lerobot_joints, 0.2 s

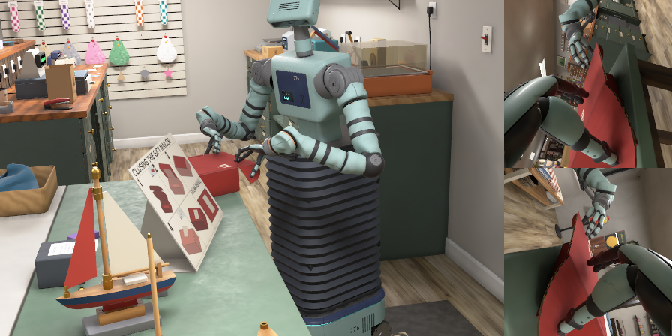R joints 7 31 -7 128 92 -72 -47, 421 -126 83, 50 34 -80, -1 92 39, 81, tips 11 -8 104, 18 86 105, 3 87 106. L joints 9 34 -12 128 87 -65 -45, 422 111 80, 50 -34 -80, -1 92 -39, 81, tips 11 8 104, 18 -87 105, 4 -86 105. Torso joints 232. Base. Camera 1565 1934 664, -52 -81 -26, -83 55 -4
{"right_j1.pos": 7.3, "right_j2.pos": 30.7, "right_j3.pos": -6.8, "right_j4.pos": 127.7, "right_j5.pos": 92.5, "right_j6.pos": -72.4, "right_j7.pos": -47.4, "right_grip.pos": 100, "right_thumb_x.pos": 10.7, "right_thumb_y.pos": -8.4, "right_thumb_z.pos": 103.8, "right_index_x.pos": 18.1, "right_index_y.pos": 86.5, "right_index_z.pos": 105.2, "right_middle_x.pos": 3.0, "right_middle_y.pos": 86.8, "right_middle_z.pos": 105.6, "left_j1.pos": 9.0, "left_j2.pos": 34.1, "left_j3.pos": -12.3, "left_j4.pos": 128.1, "left_j5.pos": 87.0, "left_j6.pos": -65.5, "left_j7.pos": -44.7, "left_grip.pos": 100, "left_thumb_x.pos": 10.9, "left_thumb_y.pos": 7.8, "left_thumb_z.pos": 103.8, "left_index_x.pos": 17.8, "left_index_y.pos": -87.2, "left_index_z.pos": 104.9, "left_middle_x.pos": 3.6, "left_middle_y.pos": -86.3, "left_middle_z.pos": 105.4, "t1.pos": 231.7, "forward.pos": 0.0, "left.pos": 0.0, "turn_left.pos": 0.0}

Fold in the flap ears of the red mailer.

{"right_j1.pos": 4.1, "right_j2.pos": 26.3, "right_j3.pos": -5.3, "right_j4.pos": 123.0, "right_j5.pos": 100.3, "right_j6.pos": -68.0, "right_j7.pos": -58.5, "right_grip.pos": 100, "right_thumb_x.pos": 13.8, "right_thumb_y.pos": -8.8, "right_thumb_z.pos": 103.9, "right_index_x.pos": 18.1, "right_index_y.pos": 86.4, "right_index_z.pos": 105.3, "right_middle_x.pos": 3.0, "right_middle_y.pos": 87.0, "right_middle_z.pos": 105.6, "left_j1.pos": 5.4, "left_j2.pos": 30.1, "left_j3.pos": -10.8, "left_j4.pos": 123.6, "left_j5.pos": 95.6, "left_j6.pos": -59.9, "left_j7.pos": -57.2, "left_grip.pos": 100, "left_thumb_x.pos": 13.8, "left_thumb_y.pos": 7.9, "left_thumb_z.pos": 103.8, "left_index_x.pos": 17.8, "left_index_y.pos": -86.8, "left_index_z.pos": 105.3, "left_middle_x.pos": 3.7, "left_middle_y.pos": -86.3, "left_middle_z.pos": 105.3, "t1.pos": 231.6, "forward.pos": 0.0, "left.pos": -0.1, "turn_left.pos": 0.0}
